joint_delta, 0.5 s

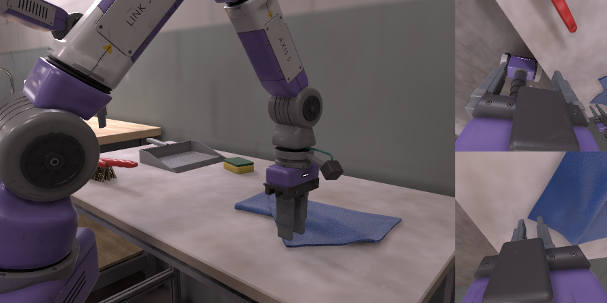R joints 51 14 -12 116 -12 33 -96, 204 -521 38, 0 0 -100, 67 -74 0, 25. L joints -34 46 -6 71 -14 74 34, 493 -49 199, 0 0 -100, 0 -100 0, 94. Torso joints 209. Camera -418 -394 323, 98 -2 -22, -2 -100 -1

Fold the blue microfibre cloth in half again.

R503523501491502486500500 L500501500498500501500500
